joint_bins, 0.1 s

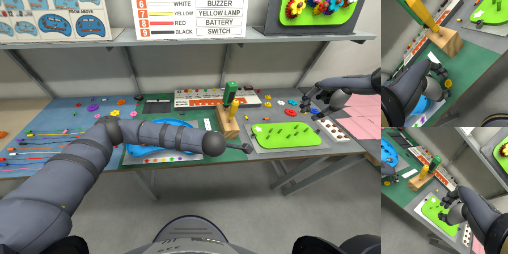R joints 119 91 -90 124 93 -79 21, 419 -361 266, 0 0 -100, 97 25 0, 17, tips 15 31 125, 23 63 125, 6 63 125, -10 40 66, -21 39 59. L joints 72 7 -92 110 35 -93 90, 433 -97 33, 0 0 -100, -98 19 0, 34, tips 15 -22 124, 24 -71 125, 6 -71 125, -10 -40 66, -21 -39 59. Torso joints 603. Base. Head 0 49. Camera 128 0 532, 66 0 -75, 0 -100 0

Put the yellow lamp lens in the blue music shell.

128 128 128 128 128 128 128 45 128 128 128 128 128 128 128 128 128 128 128 128 128 128 128 127 128 128 127 127 128 129 88 128 128 128 128 128 128 128 128 128 128 128 128 128 128 128 128 128 128 128 128 128
